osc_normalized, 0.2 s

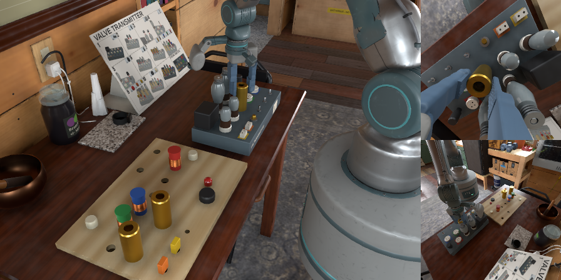R 533 -188 123, 0 -1 -100, 61 79 0, 40. Camera -32 693 696, 48 -64 -59, -80 -60 0

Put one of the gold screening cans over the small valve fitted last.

[0.009, -0.001, 0.000, 0.000, 0.005, 0.000, -0.23]
